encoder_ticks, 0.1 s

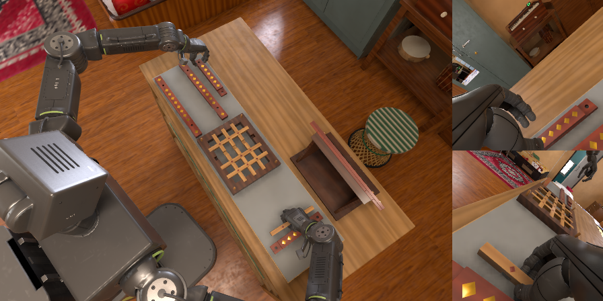R joints 78 66 -110 88 131 -49 -82, 450 -303 25, -7 2 -100, 17 98 0, 10, tips 12 27 105, 18 50 103, 3 50 103, -8 34 55, -18 33 50. L joints 90 60 -100 86 75 -45 25, 614 338 156, 0 0 -100, -99 14 0, 22, tips 12 -22 105, 19 -57 105, 5 -56 105, -8 -34 55, -17 -33 50. Torso joints 732. Base. Camera 215 -252 1041, 24 27 -93, 74 -68 -1
2936,2795,800,3046,3533,1493,1116,10,12,27,105,18,50,103,3,50,103,-8,34,55,-18,33,50,3068,2735,910,3030,2901,1536,2338,22,12,-22,105,19,-57,105,5,-56,105,-8,-34,55,-17,-33,50,732,0,0,2048

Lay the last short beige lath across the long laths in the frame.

2964,2818,800,3082,3508,1487,1147,0,13,34,103,17,47,102,3,47,102,-8,34,56,-18,33,50,3068,2736,910,3031,2900,1536,2339,22,12,-21,104,19,-57,105,5,-56,105,-9,-34,55,-18,-33,49,732,0,0,2048
